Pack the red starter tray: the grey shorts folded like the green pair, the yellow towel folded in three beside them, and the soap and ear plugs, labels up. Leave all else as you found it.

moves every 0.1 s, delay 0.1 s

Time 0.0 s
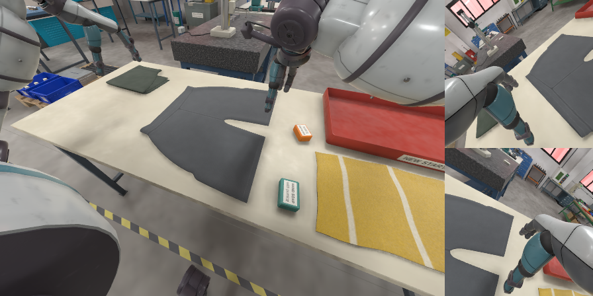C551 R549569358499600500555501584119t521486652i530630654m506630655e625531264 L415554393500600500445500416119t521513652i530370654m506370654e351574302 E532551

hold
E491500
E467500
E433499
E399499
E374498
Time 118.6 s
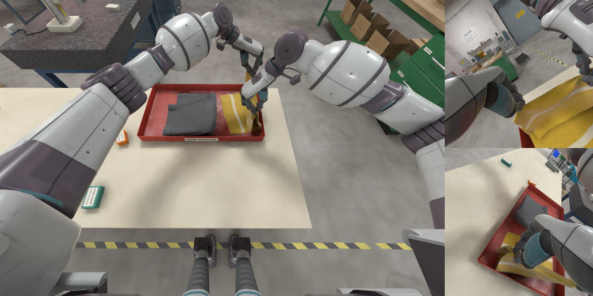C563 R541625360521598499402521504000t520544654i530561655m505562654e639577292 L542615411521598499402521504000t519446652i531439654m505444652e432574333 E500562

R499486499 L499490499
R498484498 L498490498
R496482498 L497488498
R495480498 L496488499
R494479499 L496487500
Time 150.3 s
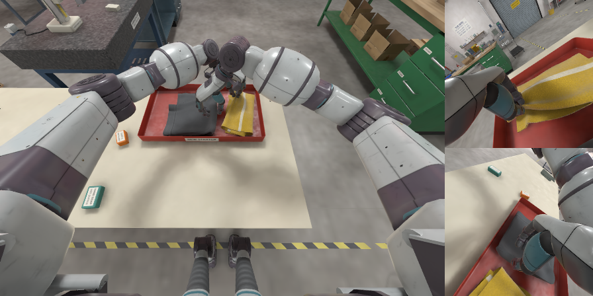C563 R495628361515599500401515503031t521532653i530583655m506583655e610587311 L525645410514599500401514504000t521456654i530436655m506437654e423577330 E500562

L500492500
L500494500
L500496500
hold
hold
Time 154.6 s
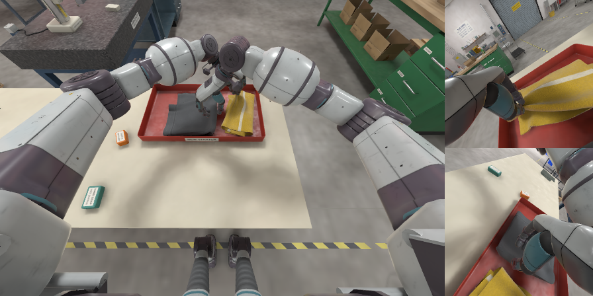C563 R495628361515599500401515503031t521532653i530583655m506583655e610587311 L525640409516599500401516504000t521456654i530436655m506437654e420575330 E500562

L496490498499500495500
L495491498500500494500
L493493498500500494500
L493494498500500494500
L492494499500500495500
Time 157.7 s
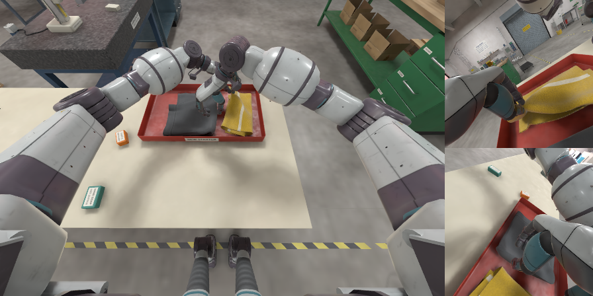C563 R495628361515599500401515503031t521532653i530583655m506583655e610587311 L518637408537593499407537503000t520455654i530436655m506437654e411584324 E500562

L498513501500500498500
L497513502500500498500
L498512502500500498500
L498511502
L498511501500500499500
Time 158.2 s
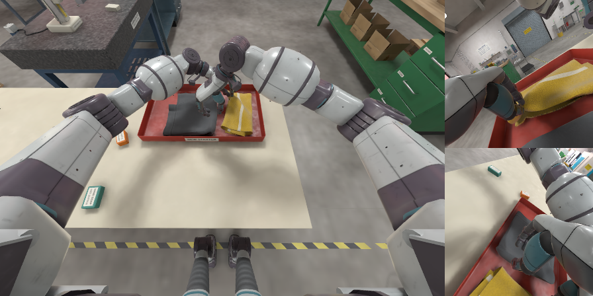C563 R495628361515599500401515503031t521532653i530583655m506583655e610587311 L517644409540592498408540503000t520455654i530437655m506437654e413588322 E500562

L498508501500500498500
L498507501e501502499
hold
hold
hold
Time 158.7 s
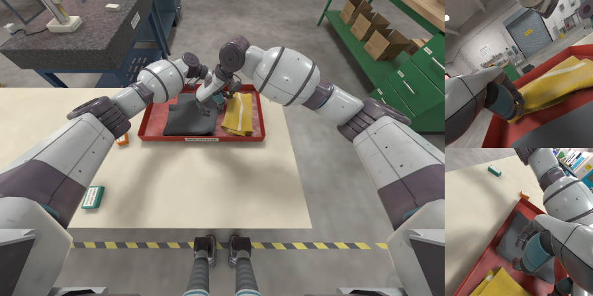C563 R495628361515599500401515503031t521532653i530583655m506583655e610587311 L516647410542591498409542503000t520455654i530437655m506437654e414590322 E500562

L499500500500500501500t503483494i499509496m500503498
L498499500500500502500t502494497i500498499m500493499
L497498500500500503500t501508499i500485500m500485500
L497498500500500504500t501513500i500481500m500481500
L497498500500500504500t501515501i500481500m500484501
L498498500500500503500t500508501i500491500m500492501
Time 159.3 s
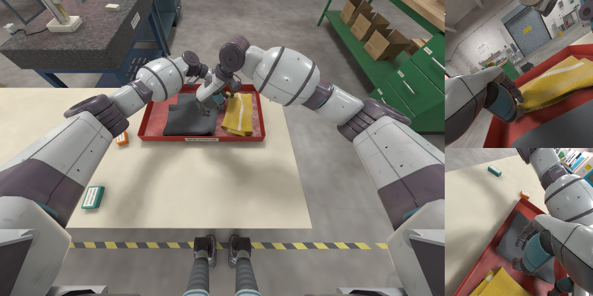C563 R495628361515599500401515503031t521532653i530583655m506583655e610587311 L515647410538592498408538503015t521460653i530425655m506424654e413588322 E500562

L498499500500500503500i500498500m500498500
L498498500500500503500
L497498500500500503500m500501500
L497498500500500503500
L495497500500500503500
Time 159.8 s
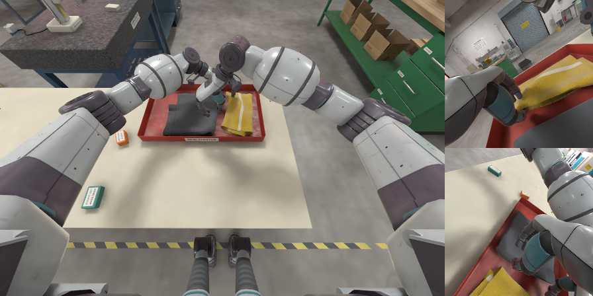C563 R495628361515599500401515503031t521532653i530583655m506583655e610587311 L513646410533594499406533503031t521468654i530417655m506416654e412586323 E500562

L493496500500500503500
L490495500500500504500
L489493500500500504500
L488490501500500504500
L489488501500500504500e491486502
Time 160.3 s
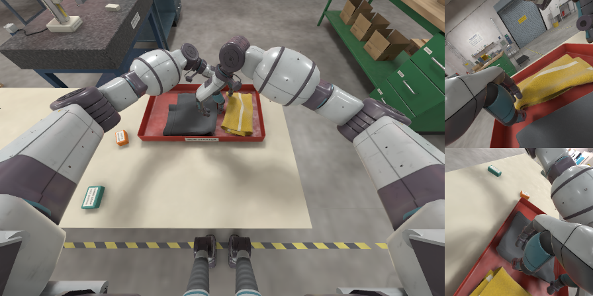C563 R495628361515599500401515503031t521532653i530583655m506583655e610587311 L509644410527596499404527503031t521468654i530417655m506417655e409582324 E500562

L490486500500500504500e491485502
L490484500500500504500e492485502
L491483500500500504500e493485502
L492484500500500504500e494485503
L493483499500500504500
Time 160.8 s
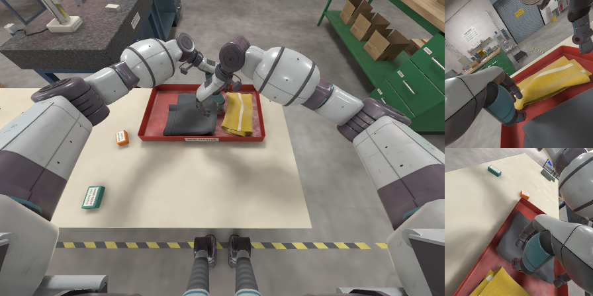C563 R496628361515599500401515503031t521532653i530583655m506583655e610587311 L503637410520598500402520503031t521468654i530417655m506417655e405576325 E500562

L493484499500501504500
L494485498500500504500
L496486498500500504500
L497488498500500503500
L498490499500500503500
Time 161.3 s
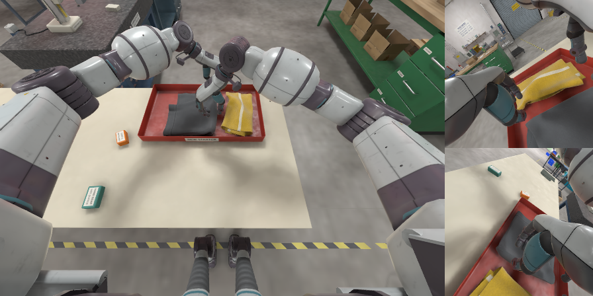C563 R495628361515599500401515503031t521532653i530583655m506583655e610587311 L500629409513599500401513503031t521468654i530417655m506417655e401569326 E500562

L499495499
hold
hold
hold
Rt500498500i500502500m500503500 L494498500t500501500i500499500m500499500
Rt500494500i500506500m500506500 L488496499t500504500i500495500m500495500
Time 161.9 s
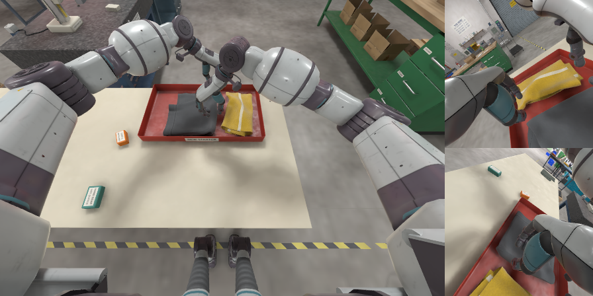C563 R495628361515599500401515503031t521532653i530583655m506583655e610587311 L499626409511599500401511503031t521468654i530417655m506417655e401567326 E500562

Rt500491500i500509500m500509500 L483496499500497500500t500508500i500492500m500492500
Rt500489500i500511500m500510500 L483496499499494500500t500510500i500490500m500490500e483494493
Rt500490500i500509500m500510500 L482496498499491500500t500511500i500489500m500489500
Ri500506500m500506500 L480495497499490500500t500511500i500489500m500489500
R503499501500502500500 L479495495500491501500t500512500i500489500m500489500
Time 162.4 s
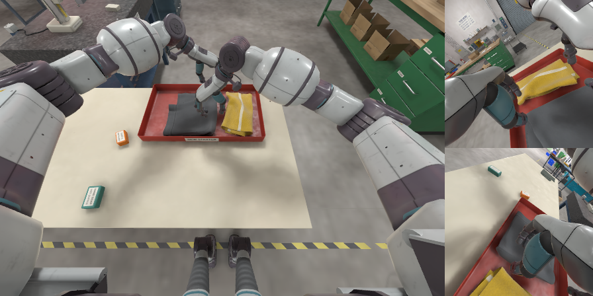C563 R495628361515599500401515503054t521521653i530595655m506595655e610587310 L492624409510599500401510496052t521478654i530406655m506406655e393565323 E500562

R505499501500504501500 L478495495500491501500t500512500i500489500m500489500
R508499502501505501500 L478495494499490500500t500512500i500489500m500489500
R510499503501506501500 L477496493499489500500t500512500i500489500m500488500e475492484
R511499504500506501500 L477496492499489500500t500512500i500489500m500488500e474490483
R512498504500506501500 L476495492500488500500t500511500i500489500m500489500
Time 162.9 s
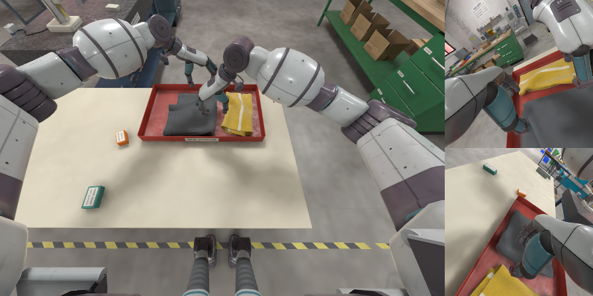C563 R498628361514599500401514510060t521518653i530598655m506598655e613587308 L480622406509600501403509478087t521496654i530388655m506388655e381562316 E500562

R513499505501506501500 L475497490499488501500t500510500i500490500m500490500
R514498506501507501500 L474496490499488501500
R516499507501507501500 L473496487499488500500
R516499508500507501500 L472498484499488500500
R516499509500507502500 L472497481500487501500e473488473
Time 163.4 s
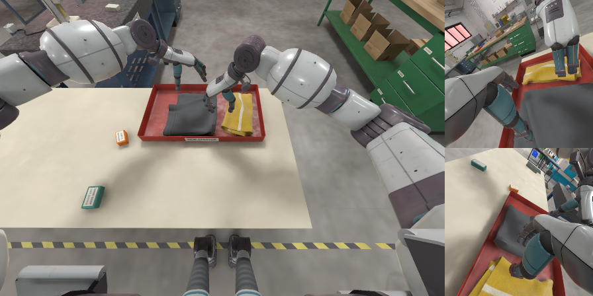C563 R505627364512599499403511522060t521518653i530598655m506598655e619587304 L467619401508600501410508457114t521509653i530375655m506375655e367558306 E500562

R515500509501507502500 L472497479499487501500e474486472
R516501510501508501500 L474497477499487501500
R516501512501508501500 L476499475499487500500
R515501514501508501500 L480499475499487500500
R515501516501508501500 L483498475499487501500
